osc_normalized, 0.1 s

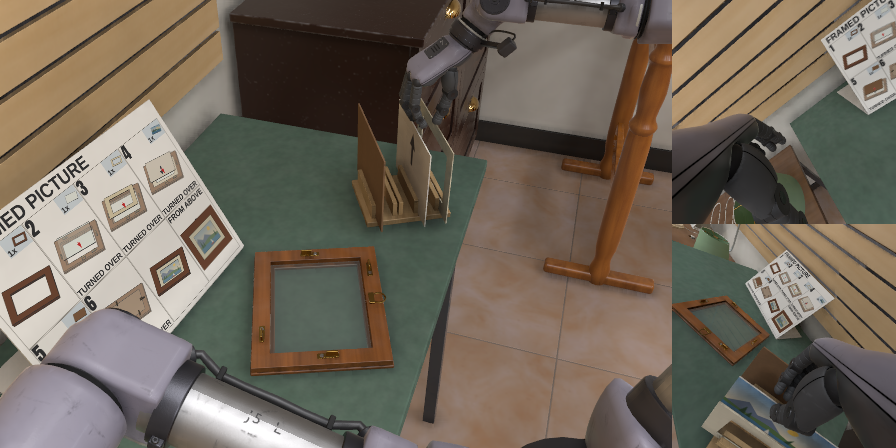R 451 -449 1051, -1 1 -100, 85 52 0, 12, tips 15 33 124, 22 60 125, 5 60 125, -12 61 122, -31 62 109. L 593 425 1120, 0 0 -100, -100 0 0, 96, tips 15 12 123, 26 -105 124, 5 -106 125, -16 -106 122, -40 -102 103. Camera 247 604 1667, 26 -74 -62, -94 -33 -1

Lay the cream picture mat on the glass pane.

[-0.006, -0.071, -0.019, 0.000, 0.000, 0.000, 0.77, 0.000, 0.000, 0.000, 0.000, 0.000, 0.000, 0.000, 0.000, 0.000, 0.000, 0.000, 0.000, 0.000, 0.000, 0.000, 0.000, -0.001, 0.000, 0.000, 0.000, 0.000, -1.00, 0.000, 0.000, 0.000, 0.000, 0.000, 0.000, 0.000, 0.000, 0.000, 0.000, 0.000, 0.000, 0.000, 0.000, 0.000]
